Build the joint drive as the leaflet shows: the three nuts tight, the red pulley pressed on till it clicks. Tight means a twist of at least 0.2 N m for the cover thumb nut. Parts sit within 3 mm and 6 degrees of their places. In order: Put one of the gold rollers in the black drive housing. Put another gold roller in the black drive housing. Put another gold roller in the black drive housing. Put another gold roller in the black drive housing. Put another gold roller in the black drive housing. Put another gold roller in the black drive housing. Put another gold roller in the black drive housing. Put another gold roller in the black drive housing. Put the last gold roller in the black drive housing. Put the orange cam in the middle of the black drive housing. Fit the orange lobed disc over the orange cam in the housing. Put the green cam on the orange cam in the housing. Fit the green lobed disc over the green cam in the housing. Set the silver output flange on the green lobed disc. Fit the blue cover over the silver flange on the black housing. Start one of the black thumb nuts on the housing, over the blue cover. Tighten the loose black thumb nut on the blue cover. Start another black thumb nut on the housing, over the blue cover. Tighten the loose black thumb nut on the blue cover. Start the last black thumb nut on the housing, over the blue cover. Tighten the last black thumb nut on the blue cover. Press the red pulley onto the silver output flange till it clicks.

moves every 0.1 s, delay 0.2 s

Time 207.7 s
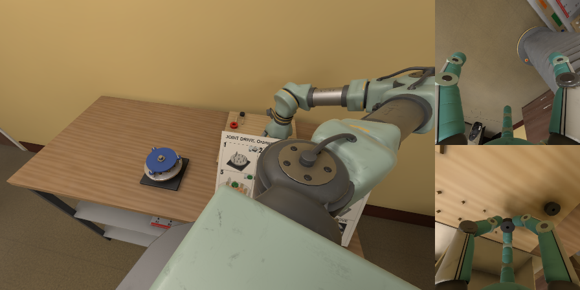C549 R557639371499600500598501482020t500482646i516509646m485509646e604551327 L396562208500600500552500585142t500582647i571459647m429459647e391533144 E442548

R443478496500467500500
R434490496500467500500
R431496496500467500500
R431498496500467500500
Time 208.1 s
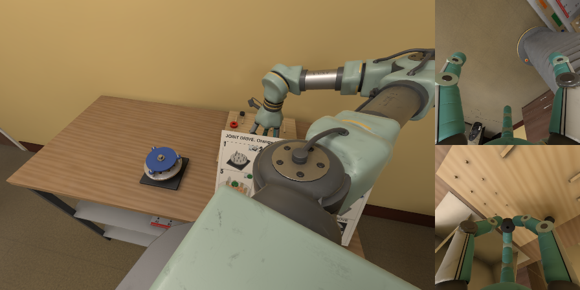C549 R540627370500600501597500524020t500482646i516509646m485509646e596547338 L396561208500600500552500586142t500582647i571459647m429459647e392532145 E442548

R432498496499467500500
R432498496500467501500
R431498496500468501500
R431499496500468501500e439516534
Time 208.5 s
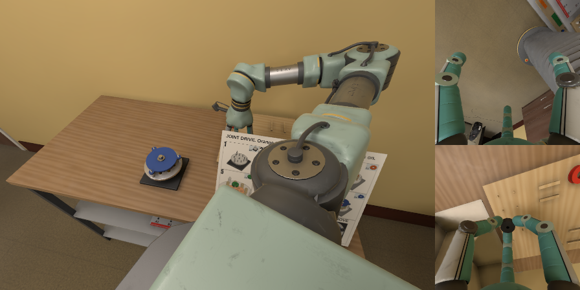C549 R514627369500600500578500563020t500482646i516509646m485509646e578552353 L397561208500600500552500585142t500582647i571459647m429459647e392532144 E442548

R431499496500467500500e435512530
R431498496501467500500e434510524
R432498496501467500500e433510519
R432498495501467501500e432508514
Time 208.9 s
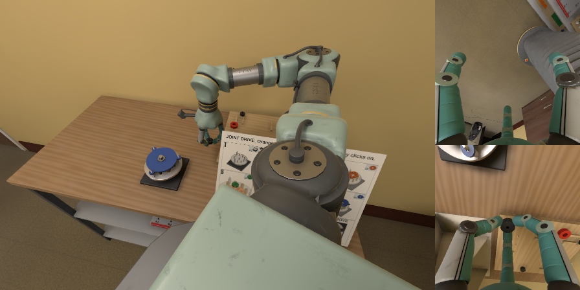C549 R488628367500600499545500589020t500482646i516509646m485509646e555558364 L397562208500600500552500585142t500582647i571459647m429459647e392533144 E442548

R432498495500467501500e431502510
R436498496501467501500e432502505
R441498496501468500500
R450498497501469500500
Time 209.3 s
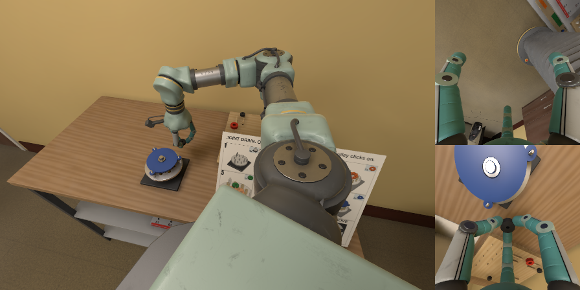C549 R463628366500600500504500600020t500482646i516509646m485509646e530559368 L397562208500600500552500585142t500582647i571459647m429459647e392533144 E442548

R459500497500471500500
R472502498500476501500
R483503499500482501500
R493502499
